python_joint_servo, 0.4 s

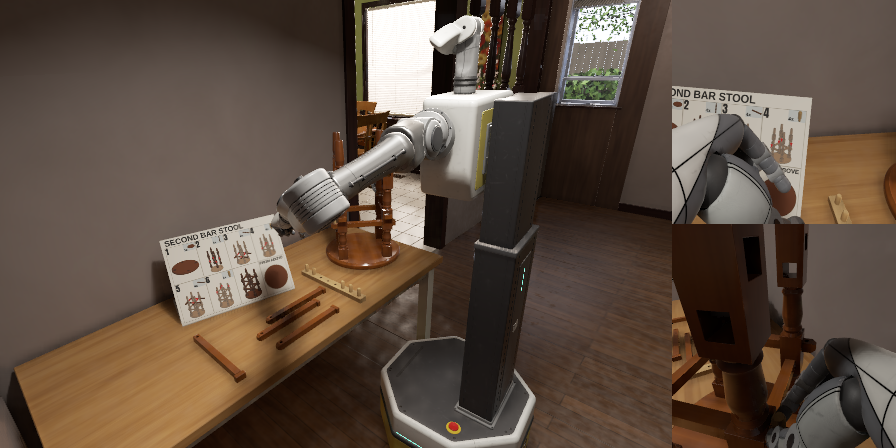R joints 47 74 -82 85 -25 42 123, 538 -293 850, -37 45 -81, 75 66 2, 0, tips 17 41 133, 17 64 135, 7 48 68, -11 46 60. L joints -5 84 -35 132 21 -22 95, 464 317 885, 5 -57 -82, -100 -9 0, 13, tips 15 -30 134, 17 -72 135, 7 -47 80, -11 -43 71. Torso joints 729. Base. Camera -406 1141 1411, 60 -70 -39, -77 -63 -4
right.servo_j([0.817, 1.290, -1.432, 1.491, -0.436, 0.739, 2.146])
right.gripper.move(0.000)
right.move_thumb(0.017, 0.041, 0.133)
right.move_index(0.017, 0.064, 0.135)
right.move_middle(0.007, 0.048, 0.068)
right.move_ring(-0.011, 0.046, 0.060)
left.servo_j([-0.091, 1.472, -0.606, 2.303, 0.360, -0.391, 1.656])
left.gripper.move(0.013)
left.move_thumb(0.015, -0.030, 0.134)
left.move_index(0.017, -0.072, 0.135)
left.move_middle(0.007, -0.047, 0.080)
left.move_ring(-0.011, -0.043, 0.071)
torso.move(0.729)
base.move(0.000, 0.000, 0.000)

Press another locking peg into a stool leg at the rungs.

right.servo_j([0.818, 1.290, -1.432, 1.490, -0.437, 0.741, 2.146])
right.gripper.move(0.003)
right.move_thumb(0.017, 0.038, 0.134)
right.move_index(0.017, 0.066, 0.134)
left.move_thumb(0.015, -0.029, 0.134)
left.move_index(0.017, -0.071, 0.135)
left.move_ring(-0.011, -0.044, 0.070)
base.move(0.000, 0.000, -0.001)
